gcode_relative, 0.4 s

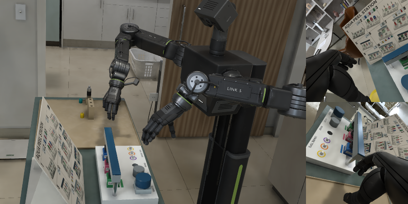R 434 -116 144, 1 1 -100, 59 81 1, 46, tips 12 10 105, 20 68 105, 5 69 105, -8 34 56, -18 33 50. L 453 343 289, 0 0 -100, -100 0 0, 81, tips 13 10 103, 18 -89 104, 3 -90 105, -11 -90 102, -24 -88 86. Base. Camera 941 1240 836, -42 -82 -39, -91 41 11

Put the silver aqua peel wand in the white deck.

T1 G91 G1 X-1.8 Y-93.7 Z5.4 A-0.1 B-0.4 C-1.3 S46.0
